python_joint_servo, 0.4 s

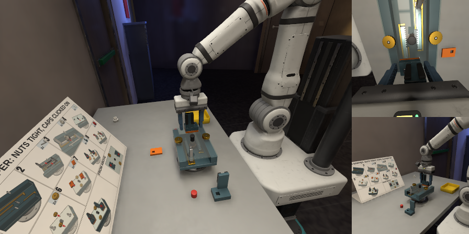R joints 2 -7 133 0 54 88, 369 -11 120, -1 0 -100, 100 0 -1, 65. Torso joints 380. Base. Camera 481 508 474, -9 -86 -51, -99 14 -6
arm.servo_j([0.037, -0.120, 2.323, 0.000, 0.945, 1.539])
arm.gripper.move(0.065)
torso.move(0.380)
base.move(0.000, 0.000, 0.000)

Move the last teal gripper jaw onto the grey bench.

arm.servo_j([0.040, -0.121, 2.327, 0.003, 0.940, 1.534])
arm.gripper.move(0.025)
